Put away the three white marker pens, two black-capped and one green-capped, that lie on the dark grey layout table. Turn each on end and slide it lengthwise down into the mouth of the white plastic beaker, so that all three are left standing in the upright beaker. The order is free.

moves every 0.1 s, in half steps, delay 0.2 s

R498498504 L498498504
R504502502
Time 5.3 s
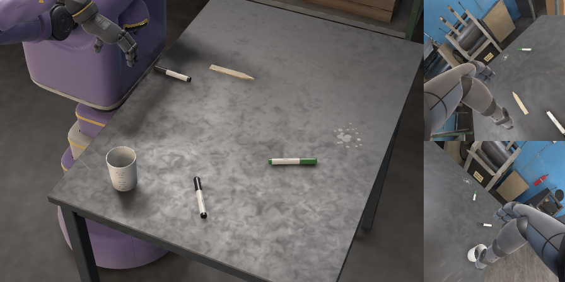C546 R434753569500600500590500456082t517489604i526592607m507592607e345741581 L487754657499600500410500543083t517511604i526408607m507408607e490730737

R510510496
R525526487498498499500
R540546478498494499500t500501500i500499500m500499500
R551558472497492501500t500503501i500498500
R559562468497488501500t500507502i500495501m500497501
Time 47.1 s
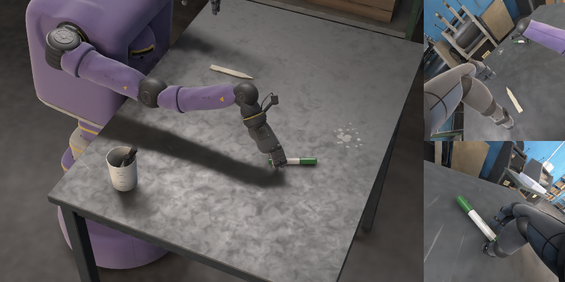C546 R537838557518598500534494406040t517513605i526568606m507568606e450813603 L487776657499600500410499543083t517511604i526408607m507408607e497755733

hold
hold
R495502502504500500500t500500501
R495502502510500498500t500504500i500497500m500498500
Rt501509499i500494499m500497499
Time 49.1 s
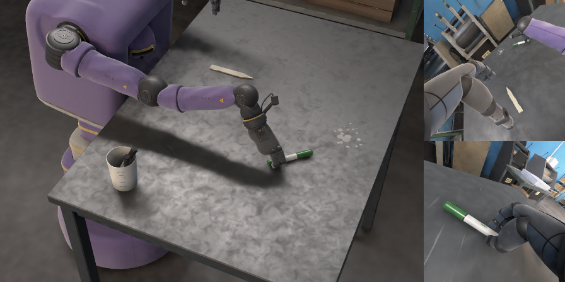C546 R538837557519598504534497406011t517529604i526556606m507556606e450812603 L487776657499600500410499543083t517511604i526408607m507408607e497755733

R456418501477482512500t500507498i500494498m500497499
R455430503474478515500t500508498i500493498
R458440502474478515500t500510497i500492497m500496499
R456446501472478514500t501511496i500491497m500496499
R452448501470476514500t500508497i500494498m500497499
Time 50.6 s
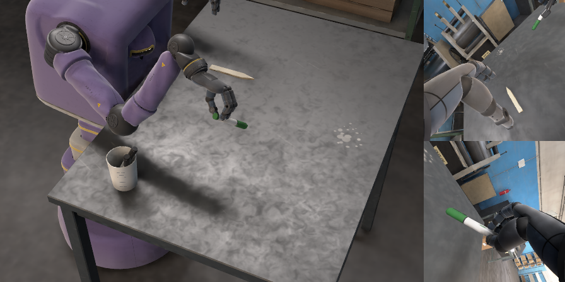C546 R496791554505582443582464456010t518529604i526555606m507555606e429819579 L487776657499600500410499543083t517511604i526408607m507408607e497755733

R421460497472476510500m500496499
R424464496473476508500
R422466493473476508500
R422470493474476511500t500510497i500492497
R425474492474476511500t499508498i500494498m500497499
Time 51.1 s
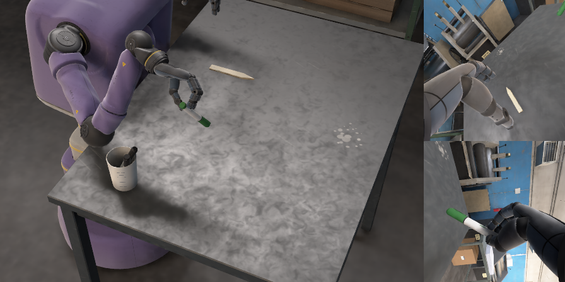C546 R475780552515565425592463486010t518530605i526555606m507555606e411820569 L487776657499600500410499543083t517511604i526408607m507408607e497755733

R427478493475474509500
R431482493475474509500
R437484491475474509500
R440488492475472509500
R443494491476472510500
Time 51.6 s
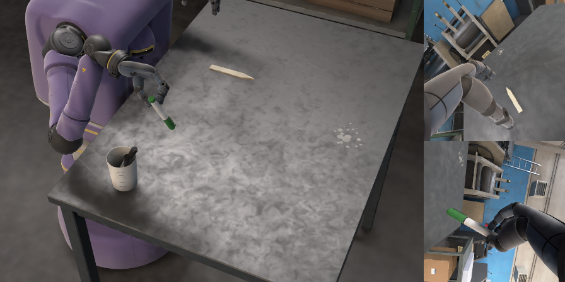C546 R455774549529546416595472517010t518529605i526555606m507555606e389820564 L487776657499600500410499543083t517511604i526408607m507408607e497755733

R447498491476472510500
R450500490476472510500
R453502489478470510500e496528509
R452506486478470510500
R451516482481472509500t500509497
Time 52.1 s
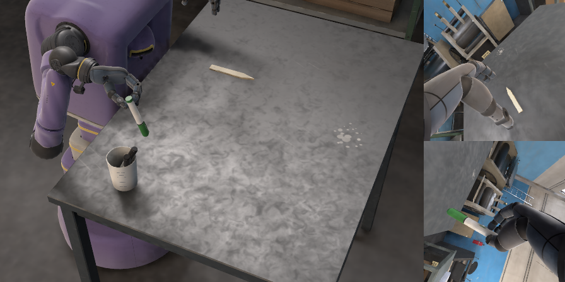C546 R441773546548530418587487547010t518529605i526555606m507555606e377827566 L487776657499600500410499543083t517511604i526408607m507408607e497755733

R453526478484478506500t500511496i500493497
R467528482492488503500t500512496i500492497m500496499
R481524488497496503500t500513496i500491497
R493512497t499510496i500492497
Rt499508497i500494498m500497499
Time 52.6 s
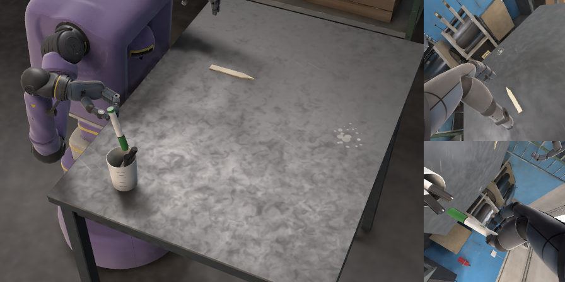C546 R430778541564522427575501566010t518530605i526555606m507555606e377834569 L486776657499600500410499543083t517511604i526408607m507408607e497755733

hold
hold
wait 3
R500494504
hold
R500496504
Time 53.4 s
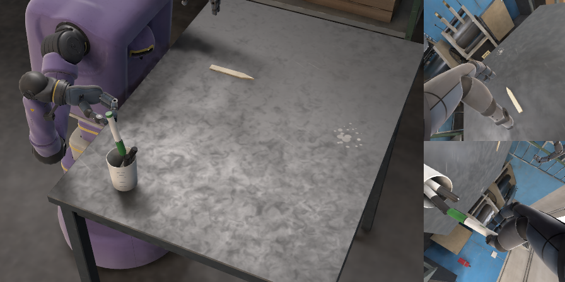C546 R429780540564522427575502566010t518529605i526555606m507555606e377836570 L487776657499600500410499543083t517511604i526408607m507408607e497755733

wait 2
R493496506501500503500
R490496509504498506500
R492502508509498515500
R498512504514498523500
R501528498512498523500e474484495
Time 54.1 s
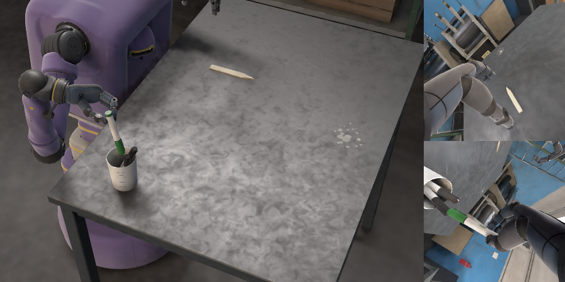C546 R428780541564524427575503567010t518529605i526555606m507555606e376835569 L487776657499600500410499543083t517511604i526408607m507408607e497755733

R503544499510498517500e474506506
R502552501505498509500e487530516
R501552503
R499552502
R500550500
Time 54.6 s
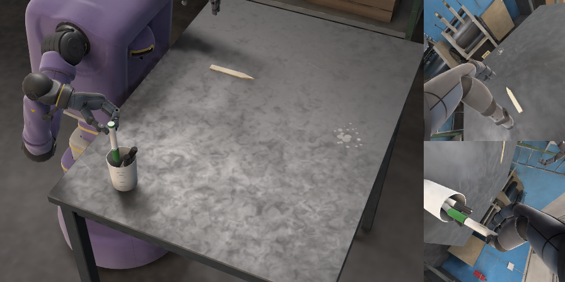C546 R429790540560541431572509569010t518529605i526555606m507555606e370834569 L487776657499600500410499543083t517511604i526408607m507408607e497755733

R499546502
R499540502
R498534504
R500532504
R500526504
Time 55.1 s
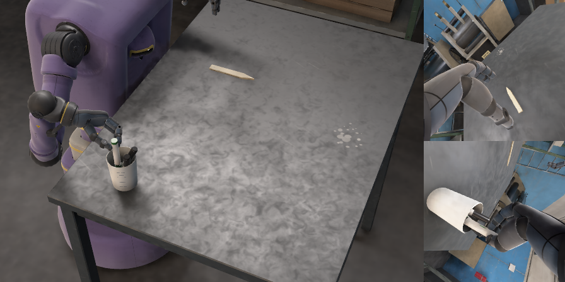C546 R429804540560541432572509569010t518529605i526555606m507555606e372846576 L487776657499600500410499543083t517511604i526408607m507408607e497755733

R500520504
R498512504
R498508504
hold
R498498504
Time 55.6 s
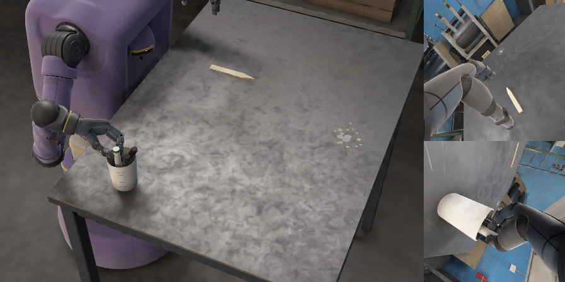C546 R429811540560541432572509569010t518529605i526555606m507555606e372852581 L487776657499600500410499543083t517511604i526408607m507408607e497755733

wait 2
Rt499504499i500497499m500498500
Rt500499500i500499500m500499500
Rt500498500i500502500m500502500
Rt500496500i500504500m500504500
Rt500489500i500510500m500510500
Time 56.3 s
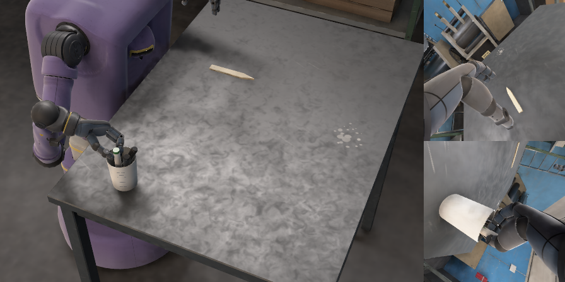C546 R429812540560541432572509569011t518529605i526555607m507555607e372852581 L487776657499600500410499543083t517511604i526408607m507408607e497755733

Rt499489500i500508500m500509500
Rm500505500
hold
hold
hold
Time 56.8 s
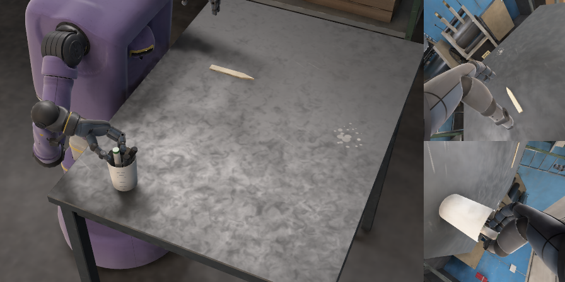C546 R429812540560541432572509569031t517517605i526565607m507565607e372852581 L487776657499600500410499543083t517511604i526408607m507408607e497755733

R498494506
R493492510
R487484516
R476472525e475484492
R472458530t500499501i500501500m500501500e466472483
R473442532e471460477
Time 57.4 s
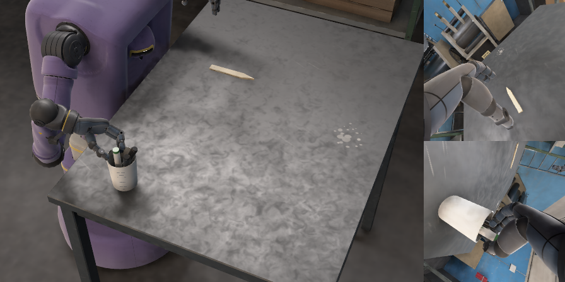C546 R428810542560541432572509569033t517516605i526565607m507565607e371852581 L487776657499600500410499543083t517511604i526408607m507408607e497755733

R474428530t500488500i500512500m500512500e474446469
R470418529t500483500i500517500m500517500
R463418526t500490500i500509500m500509500
R457420521t500485500i500514500m500514500e463430474
R461436516t500486498i500514500m500513500e463440484
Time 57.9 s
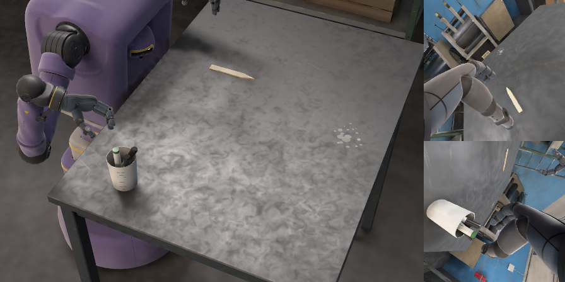C546 R420795549560541432572509569051t517507606i526574607m507574607e363840574 L487776657499600500410499543083t517511604i526408607m507408607e497755733

R470454514
R483472510m500506499
hold
hold
hold
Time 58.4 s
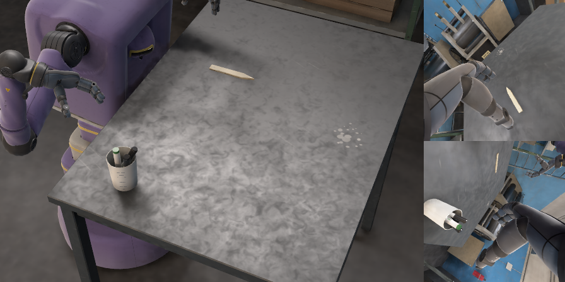C546 R412780553560541432572509569082t517489604i526591607m507591607e357827570 L486776657499600500410499543083t517511604i526408607m507408607e497755733

hold
hold
hold
hold
hold
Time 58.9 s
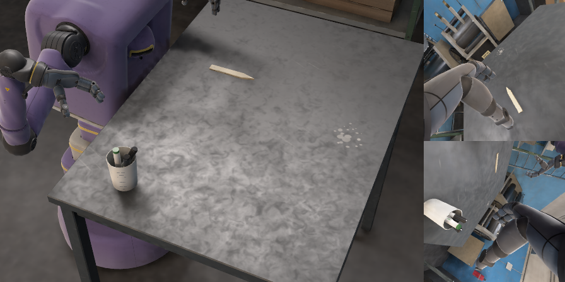C546 R412780553560541432572509569082t517489604i526592607m507592607e357827570 L487776657499600500410499543083t517511604i526408607m507408607e497755733

hold
hold
hold
hold
hold
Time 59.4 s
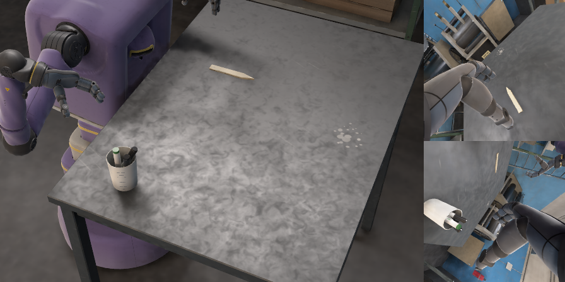C546 R412780553560541432572509569082t517489604i526592607m507592607e357827570 L487776657499600500410499543083t517511604i526408607m507408607e497755733

done
